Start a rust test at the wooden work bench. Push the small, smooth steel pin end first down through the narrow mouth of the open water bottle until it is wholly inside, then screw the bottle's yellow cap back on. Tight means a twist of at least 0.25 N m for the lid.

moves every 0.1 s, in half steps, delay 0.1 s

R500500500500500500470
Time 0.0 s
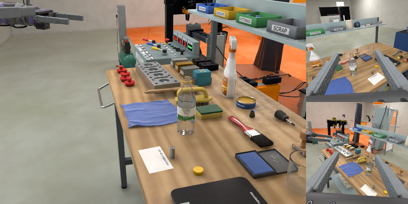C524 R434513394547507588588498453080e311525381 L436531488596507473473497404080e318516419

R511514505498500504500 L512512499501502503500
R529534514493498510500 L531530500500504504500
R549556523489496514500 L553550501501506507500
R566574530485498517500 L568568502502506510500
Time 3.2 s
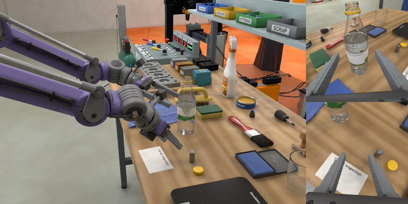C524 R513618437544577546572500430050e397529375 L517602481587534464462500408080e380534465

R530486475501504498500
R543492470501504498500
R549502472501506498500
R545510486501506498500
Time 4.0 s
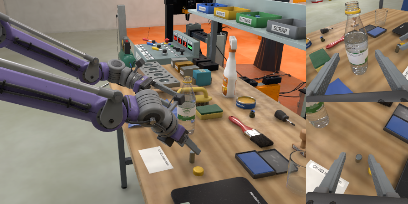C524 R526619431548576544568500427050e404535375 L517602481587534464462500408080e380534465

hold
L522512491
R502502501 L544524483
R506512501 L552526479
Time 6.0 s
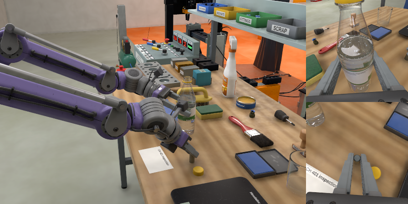C524 R529624432549575544567500426015e407538376 L533609474587534464462499408059e391545465

hold
hold
R500472500 L499486497500502500500
R499440502500498500500 L496470494
R494410504500496500500 L489456486500502500500
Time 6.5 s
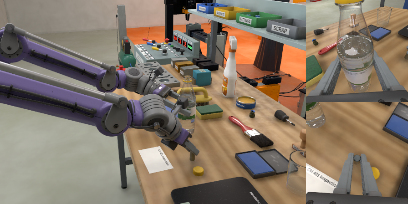C524 R529618432548576545568500426015e405536375 L533606474586535463461499408059e390544465

R489394508 L484454474501506498500
R485388513501496498500 L477466460501516498500
R481390515501496498500 L471482446500524500500
R478390518500496500500 L464494432500530500500
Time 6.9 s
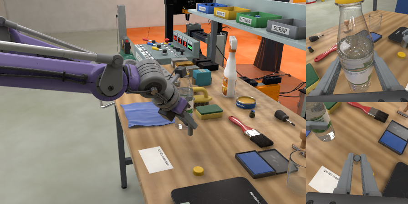C524 R526595434547575546570500428015e399530374 L528600466582535454451500413059e387539463

R476390517500494500500 L459498425501530498500
R476390517 L462498435501526498500
R473392518501496498500 L473498454500520500500
R466396524501494498500 L487500476
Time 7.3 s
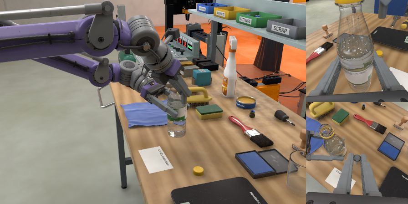C524 R520571438545576547572500431015e395527374 L521599452572534440436501423059e385538461

R459408529504494497500
R452442535503492499500 L498498499
R450478536500490500500
R466498524
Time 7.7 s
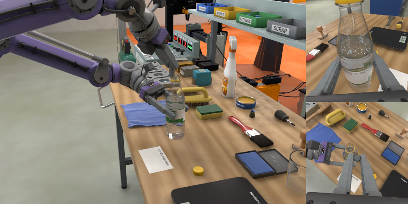C524 R510558445543575550576500435015e390524374 L520600451571534439435500424059e385538461

hold
R500500500
hold
R502500501
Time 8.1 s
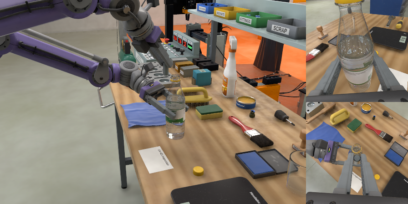C524 R509558446542575551577500436015e389524374 L521600451571534439435500424059e385538461

R514500518499500488500
R526500535496500476500
R526504539494500471500 L499498502500502500500
R521508535495500469500
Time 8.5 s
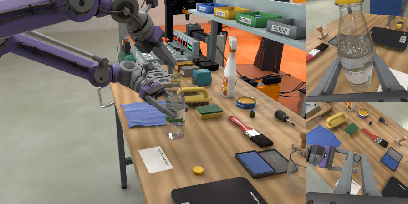C524 R513559452552570549576488436015e388524376 L521600451571534439434500424059e386538461

R513510524496500476500
R505510513498500486500
R502512505499500493500
R499512502
